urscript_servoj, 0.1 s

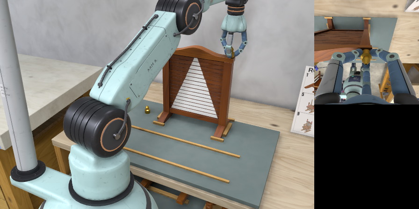R joints 14 47 37 2 90 106, 634 -148 381, 0 0 -100, -50 -87 0, 21, tips 0 -19 146, 15 9 146, -16 9 146. Torso joints 302. Base. Camera -459 -393 787, 77 40 -50, 45 -89 -3
servoj([0.2360, 0.8215, 0.6532, 0.0287, 1.5662, 1.8562])
rq_move(218)
set_thumb([0.000, -0.019, 0.146])
set_index([0.015, 0.009, 0.146])
set_middle([-0.016, 0.009, 0.146])
set_torso([0.302])
set_base([0.000, 0.000, 0.0000])

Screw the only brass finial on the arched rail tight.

servoj([0.2353, 0.8171, 0.6602, 0.0273, 1.5612, 2.3240])
rq_move(244)
set_thumb([0.000, -0.010, 0.143])
set_index([0.004, 0.002, 0.140])
set_middle([-0.006, 0.003, 0.141])
set_base([0.000, 0.000, -0.0001])
